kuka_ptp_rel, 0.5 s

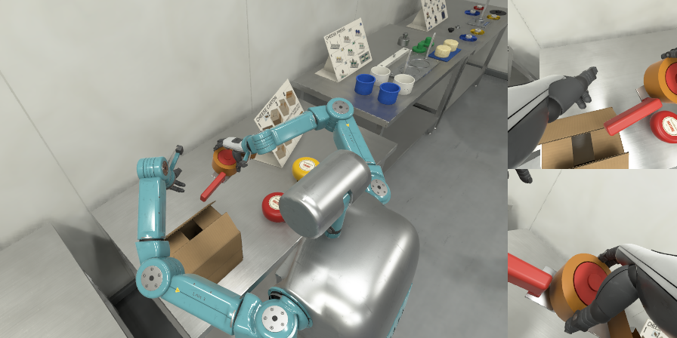R joints 122 44 -104 115 53 -70 85, 574 -164 1124, 30 4 -95, 95 -6 30, 96, tips 16 -8 124, 22 110 121, 4 108 125. L joints 95 19 -55 73 82 -95 71, 556 39 1155, -40 -53 -75, -87 -4 49, 0, tips 64 -96 80, 23 -81 105, 5 -84 111. Torso joints 302. Base. Camera -83 457 1946, 47 -54 -70, -78 -62 -4

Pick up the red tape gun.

R: PTP_REL {A1 1.98, A2 -3.55, A3 0.17, A4 14.84, A5 -15.53, A6 -14.24, A7 20.00}
R: GRIP(87.5)
R: SET_thumb({thumb_x -0.2, thumb_y -1.0, thumb_z 1.0})
R: SET_index({index_x -1.2, index_y 0.6, index_z 0.4})
L: PTP_REL {A1 -3.10, A2 1.10, A3 -0.34, A4 9.68, A5 -0.87, A6 0.69, A7 7.32}
